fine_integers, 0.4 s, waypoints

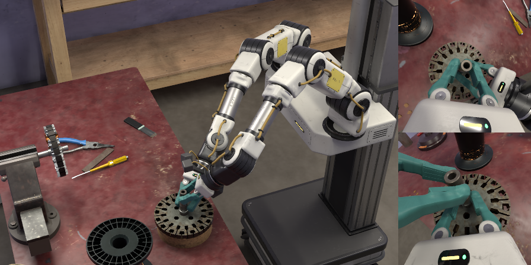R 613 293 84, 69 57 -45, 64 -77 0, 20. L 615 303 128, 61 -36 -70, -50 -87 1, 18. Camera 1015 1470 1347, -27 -72 -63, -93 36 -1
61306,29339,8429,-22625,-8137,-13939,2018,61505,30258,12769,26338,-7002,10943,1785

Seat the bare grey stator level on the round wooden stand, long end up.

61412,29208,8330,-22567,-8073,-13951,3626,61352,30323,12858,26334,-7033,10940,0
